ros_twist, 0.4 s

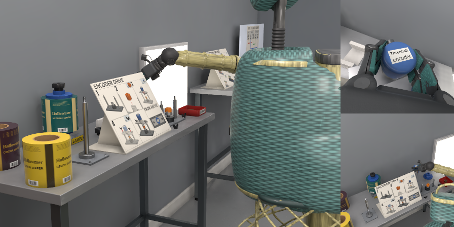R 750 -569 198, 82 -7 -58, -9 -100 -1, 56. Camera 16 1579 519, 24 -95 -21, -97 -25 0

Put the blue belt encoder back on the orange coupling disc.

twist: {linear: {x: -0.220, y: -0.039, z: 0.023}, angular: {x: 0.00, y: -0.01, z: -0.92}}
gripper: {position: 0.046}
